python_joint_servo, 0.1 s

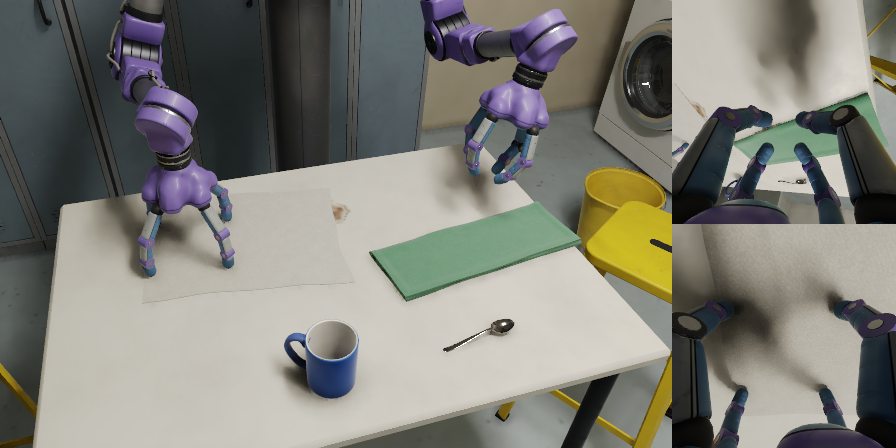R joints -3 21 106 68 -128 17, 451 -365 17, 0 0 -100, 82 58 0, 179, tips 0 -100 179, 99 0 179, 0 99 179, -100 0 179. L joints 10 12 105 86 -139 -10, 525 238 106, 6 -32 -95, -27 91 -33, 52, tips 0 36 179, 35 0 179, 0 -35 179, -35 0 179. Camera 1371 -391 769, -73 26 -63, 33 94 1
right.servo_j([-0.048, 0.373, 1.856, 1.183, -2.239, 0.292])
right.gripper.move(0.179)
right.move_thumb(0.000, -0.100, 0.179)
right.move_index(0.099, 0.000, 0.179)
right.move_middle(0.000, 0.099, 0.179)
right.move_ring(-0.100, 0.000, 0.179)
left.servo_j([0.169, 0.218, 1.836, 1.508, -2.430, -0.169])
left.gripper.move(0.052)
left.move_thumb(0.000, 0.036, 0.179)
left.move_index(0.035, 0.000, 0.179)
left.move_middle(0.000, -0.035, 0.179)
left.move_ring(-0.035, 0.000, 0.179)

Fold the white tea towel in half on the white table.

right.servo_j([-0.042, 0.368, 1.848, 1.177, -2.238, 0.261])
right.gripper.move(0.181)
right.move_thumb(0.000, -0.101, 0.179)
left.move_thumb(0.000, 0.035, 0.178)
left.move_index(0.036, 0.000, 0.179)
left.move_middle(0.000, -0.036, 0.179)
left.move_ring(-0.036, 0.000, 0.179)
